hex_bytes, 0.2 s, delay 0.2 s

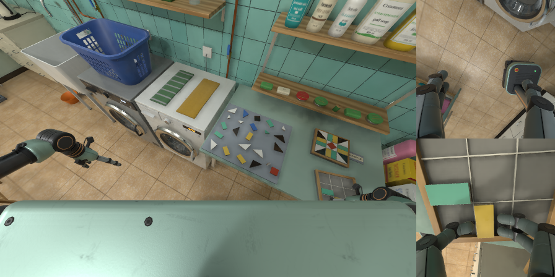R 668 785 61, 0 100 0, 97 0 -24, 36, tips 0 -27 130, 12 26 131, -12 26 131. L -511 643 228, 0 100 0, 100 0 0, 126, tips 0 75 145, 12 -74 147, -12 -74 147. Base. Camera 801, 0 87 50, 100 0 0

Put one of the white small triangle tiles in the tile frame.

8018027AA800800800B5B800800800800800800800800800800800800800800800000800800800800800800800800800800800800
